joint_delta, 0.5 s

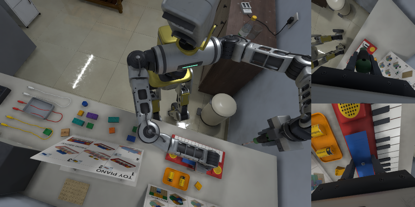R joints 79 10 -96 67 83 -79 3, 505 -21 54, 0 0 -100, -83 56 0, 45. L joints 114 33 -92 79 -72 105 127, 488 177 352, 0 0 -100, 98 -18 -1, 33. Torso joints 404. Base. Camera 478 -294 937, -37 16 -92, 27 96 6

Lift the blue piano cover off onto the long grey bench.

R529509521524515465509490 L500500500500500500500490 B500500500
